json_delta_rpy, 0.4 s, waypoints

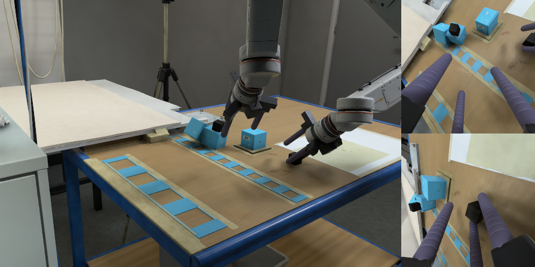R 622 -116 28, 70 1 -71, -34 -87 -35, 58. L 670 88 148, 57 -30 -76, -63 -75 -18, 88. Camera -26 756 435, 74 -59 -32, -61 -79 3

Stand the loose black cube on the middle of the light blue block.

{"right": {"position": {"x": -0.1, "y": 0.9, "z": -0.1}, "rotation": {"roll": 0.3, "pitch": -0.2, "yaw": 0.0}, "grip": 0.22}, "left": {"position": {"x": 0.3, "y": 0.8, "z": 0.0}, "rotation": {"roll": 0.0, "pitch": 0.0, "yaw": 0.1}}}
